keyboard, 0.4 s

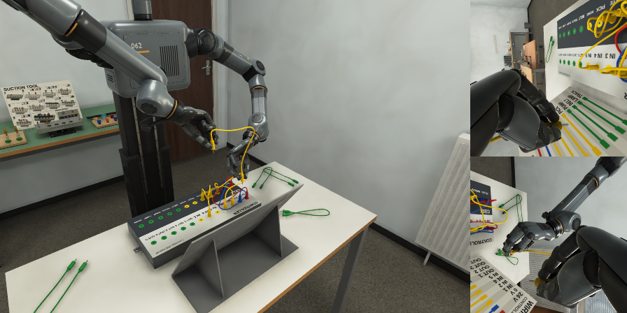R -70 370 795, 64 73 -25, 37 0 93, 4, tips 16 33 124, 24 53 125, 6 55 126, -14 42 56. L 31 538 878, 19 67 -72, 97 -1 24, 5, tips 16 -33 124, 24 -53 125, 6 -55 125, -13 -42 57. Base. Camera 763, 1 46 89, 100 -2 0

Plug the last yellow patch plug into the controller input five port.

R> a17 f69 w8 i2 q3 j3 x4 L> d5 r16 w54 j1 x5
